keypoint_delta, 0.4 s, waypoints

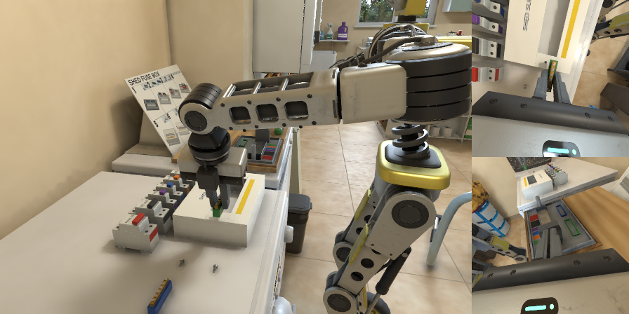R 105 334 1116, -38 37 -84, -91 0 41, 3. L -33 315 522, 7 95 31, 97 0 -23, 13. Base. Camera 1277, 0 39 92, 100 1 0

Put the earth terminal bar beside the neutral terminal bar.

R500500500504500498496500502 L484527376488500503513500497 B500500500
